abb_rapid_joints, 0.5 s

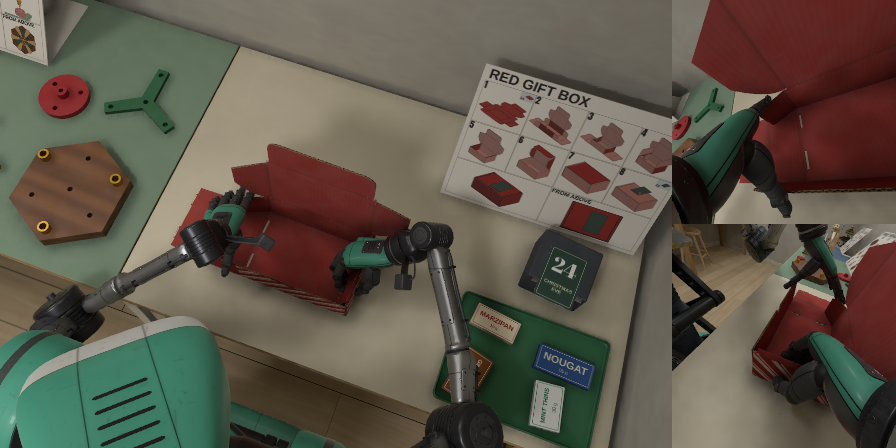R joints 61 42 -48 87 103 -91 -46, 467 -145 38, -37 3 -93, 2 100 2, 17, tips 17 34 122, 21 64 125, 4 67 125, -12 71 121, -27 66 109. L joints 40 23 -37 125 13 -109 61, 475 91 55, -6 -12 -99, -96 -28 9, 96, tips -8 22 114, 27 -147 93, 5 -156 99, -17 -145 98, -39 -123 85. Torso joints 181. Base. Camera 91 -219 1226, 38 12 -92, 34 -94 2
T_ROB_R: MoveAbsJ [61.4,42.3,-48.4,86.5,103.0,-91.5,-46.5], vmax, fine, tool0;
T_ROB_R: g_MoveTo 16.7;
T_ROB_R: Set_thumb [16.8,33.6,122.2];
T_ROB_R: Set_index [21.5,64.0,124.9];
T_ROB_R: Set_middle [3.9,66.6,124.8];
T_ROB_R: Set_ring [-12.0,70.5,120.8];
T_ROB_R: Set_little [-27.1,66.4,109.2];
T_ROB_L: MoveAbsJ [39.6,23.4,-37.0,124.5,13.2,-109.2,61.2], vmax, fine, tool0;
T_ROB_L: g_MoveTo 96.0;
T_ROB_L: Set_thumb [-8.2,22.4,114.1];
T_ROB_L: Set_index [27.2,-146.9,92.8];
T_ROB_L: Set_middle [4.6,-155.9,99.3];
T_ROB_L: Set_ring [-17.4,-144.6,97.5];
T_ROB_L: Set_little [-38.5,-123.2,84.5];
Set_torso [180.6];
Set_base [0.0,0.0,0.0];

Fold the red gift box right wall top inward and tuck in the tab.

T_ROB_R: MoveAbsJ [61.1,42.5,-48.4,86.4,102.9,-91.5,-46.8], vmax, fine, tool0;
T_ROB_R: g_MoveTo 0.0;
T_ROB_R: Set_thumb [16.9,54.9,114.6];
T_ROB_R: Set_index [19.8,44.7,118.2];
T_ROB_R: Set_middle [4.6,55.6,121.3];
T_ROB_R: Set_ring [-12.0,67.4,120.8];
T_ROB_R: Set_little [-27.1,65.2,109.2];
T_ROB_L: MoveAbsJ [39.6,23.3,-37.0,124.3,13.2,-109.1,61.2], vmax, fine, tool0;
T_ROB_L: Set_thumb [-10.2,26.7,110.5];
T_ROB_L: Set_index [27.2,-146.1,93.9];
T_ROB_L: Set_middle [4.1,-159.0,95.2];
T_ROB_L: Set_ring [-17.4,-144.5,97.6];
T_ROB_L: Set_little [-38.4,-123.3,84.5];
